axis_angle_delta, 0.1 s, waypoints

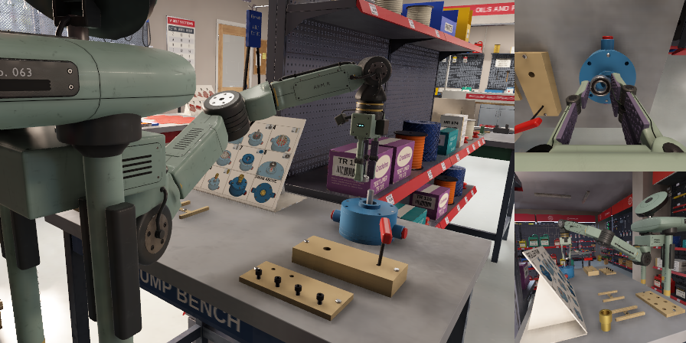R 780 -184 167, -1 0 -100, 100 -1 -1, 33. Base. Camera -161 -561 399, 78 58 -24, 61 -79 3

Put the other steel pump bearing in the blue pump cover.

position: 1.2 -1.6 -0.5; rotation: -0.25 -0.83 0.50 0.9; gripper: 0.0
base: -0.1 0.0 0.0
